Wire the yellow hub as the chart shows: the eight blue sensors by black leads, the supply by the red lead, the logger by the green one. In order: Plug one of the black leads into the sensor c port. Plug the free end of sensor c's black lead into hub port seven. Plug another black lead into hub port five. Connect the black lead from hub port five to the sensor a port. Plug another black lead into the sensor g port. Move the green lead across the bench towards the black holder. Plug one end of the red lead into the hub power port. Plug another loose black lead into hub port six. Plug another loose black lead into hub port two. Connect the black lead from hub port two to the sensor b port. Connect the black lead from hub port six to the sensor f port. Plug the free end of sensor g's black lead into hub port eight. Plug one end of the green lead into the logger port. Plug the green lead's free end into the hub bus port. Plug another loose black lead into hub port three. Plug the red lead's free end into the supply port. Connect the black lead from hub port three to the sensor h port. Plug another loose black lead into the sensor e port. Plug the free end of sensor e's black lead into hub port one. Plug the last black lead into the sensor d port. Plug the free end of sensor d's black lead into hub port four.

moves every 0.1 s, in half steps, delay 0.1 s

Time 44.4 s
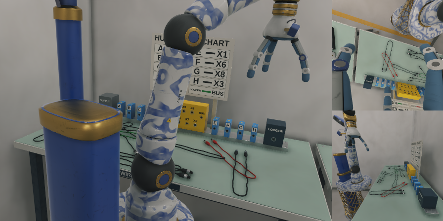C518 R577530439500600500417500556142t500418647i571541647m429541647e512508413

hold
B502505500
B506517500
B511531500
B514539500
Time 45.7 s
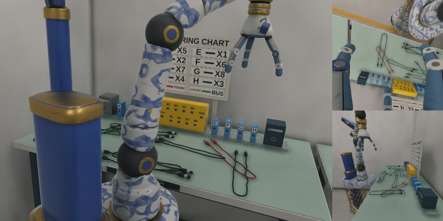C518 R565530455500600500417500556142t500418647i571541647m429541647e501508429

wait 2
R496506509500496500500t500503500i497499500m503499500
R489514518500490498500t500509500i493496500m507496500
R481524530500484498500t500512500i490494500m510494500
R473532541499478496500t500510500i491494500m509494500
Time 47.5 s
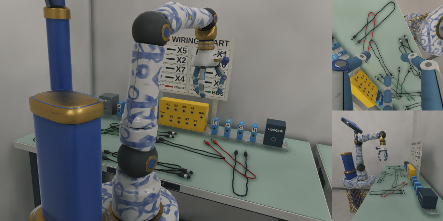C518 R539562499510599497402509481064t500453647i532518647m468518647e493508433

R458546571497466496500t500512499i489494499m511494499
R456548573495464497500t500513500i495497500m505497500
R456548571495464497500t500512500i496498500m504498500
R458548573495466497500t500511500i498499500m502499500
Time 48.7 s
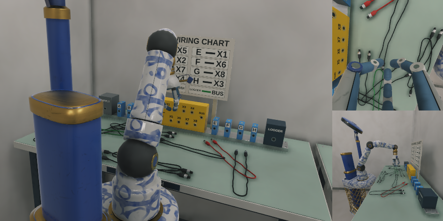C518 R514592542520598493441507420017t500481645i513508644m487508644e500520466

R463562564493466497500
R464566559494466499500
R469570554494472499500
R472572550496478499500
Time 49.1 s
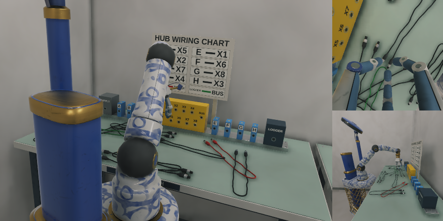C518 R506605555523597492463502407027t500478647i518511646m482511646e499531480

R478568536
R485556521502496500500
R496540511
R499528504
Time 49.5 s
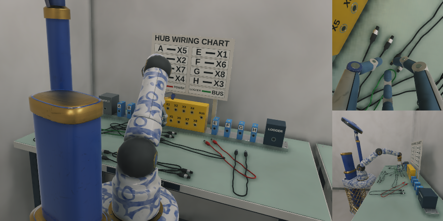C518 R501620564525597492472500404027t500478647i519511646m481511646e497542490

R500514502
hold
hold
hold
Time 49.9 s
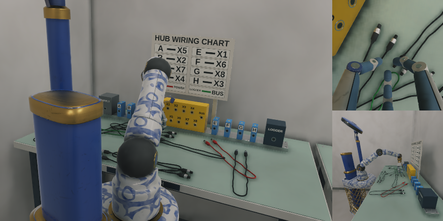C518 R501623564525597493472500404027t500478647i519511646m481511646e497543491

R512504498
R524512496500502500500
R535524494498504500500
R539534493498506500500
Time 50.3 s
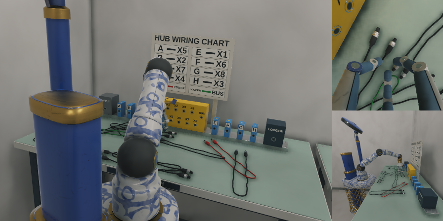C518 R504625564525597493471500404027t500478647i519511646m481511646e498543491

R531536494500504500500
R518528497
R506518497
R502512500
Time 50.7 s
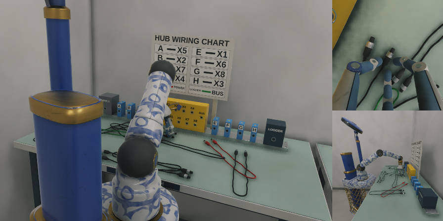C518 R510631563525597492469500405027t500478647i519511646m482511646e501545491

R502506500
hold
Rm497501502
hold
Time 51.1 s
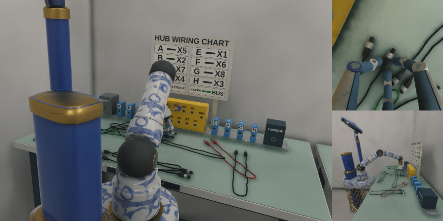C518 R510632563524597492469500405026t500478647i519511646m483510645e501545492

Rt500503500i498499500m499500502
R500506500504500499500t500506500i496497500m501499502
R500508498508500499500m502498501
R502510498512500498500t500506500i496497500m501498502
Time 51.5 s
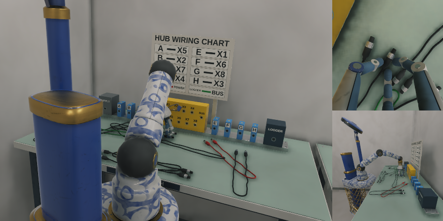C518 R510632563524597494469502405020t500482647i517510647m486509645e501544491

R502510498512500498500t500500499i500500499m501499502
R502508498508500499500t500502499i499499499m496501502
R502510500506500499500t500508496i492495496m503498498
Rt500515494i484490492m509494495
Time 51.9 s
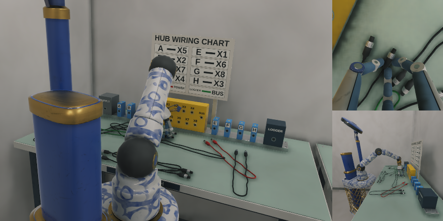C518 R510633563525597501469509405016t500483647i516509646m489507644e501540488

Rt500518491i480488488m514490491
hold
hold
Ri488488491m511491492
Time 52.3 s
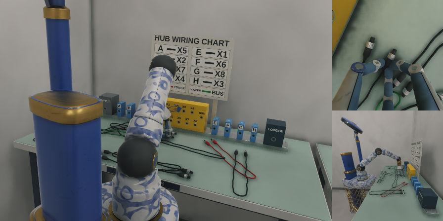C518 R510633563526597502469510405008t500485646i507509643m493507643e501540488

hold
R502500498
R502494500
R502480500
R500464500t500512495i494491496m505494497
R500452500
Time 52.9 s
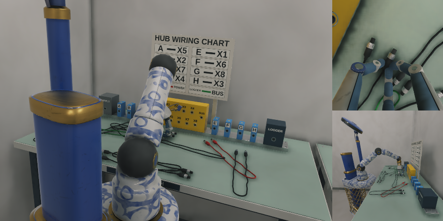C518 R510629563525597502469510405008t500485646i507509644m493507643e501538487

R500450500
R502452500t500513494i493491495m506494496
R502462500
R500478500
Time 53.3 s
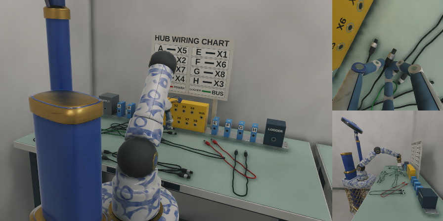C518 R510621563525597502469510405008t500485647i507509644m493507643e501536485

hold
hold
hold
hold
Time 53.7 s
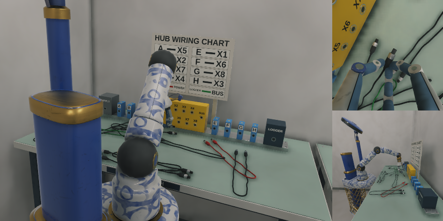C518 R510619563525597502469510405008t500485647i507509644m493507643e501535484

hold
hold
hold
hold
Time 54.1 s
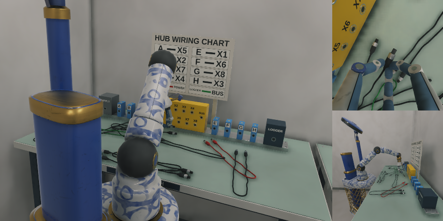C518 R510619563525597502469510405008t500485647i507509644m493507643e501535484

hold
hold
R500494500504510501500
R498490502506520501500
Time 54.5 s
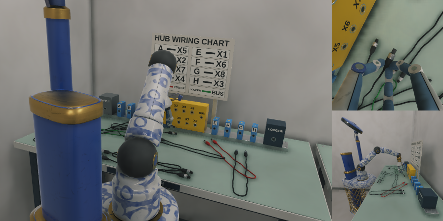C518 R510619563525597502467511406008t500485647i507509644m493507643e501535484

R494484503511534502500
R491482504515546503500
R489476504519560503500t500514493i491490494m507493495
R485472507521570504500t500515492i490489492m509492493
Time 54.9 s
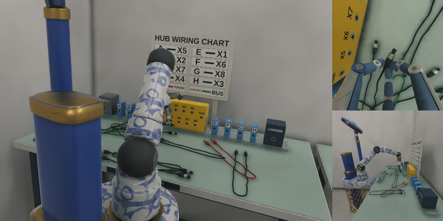C518 R509615563524597504444517419008t500485647i507509644m493507643e499534483

R481470509523576506500t500517491i488488491m511491492
R477472510524578508500t500518491i487488490m512490492
R476476512522576508500
R474478513522576508500
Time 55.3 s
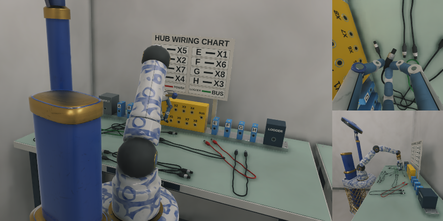C518 R504609566523597508407524471007t500485647i507509644m494507643e494532482

R474482513522576508500
R472482511522578510500
R472486513522578510500
R470488514522576510500
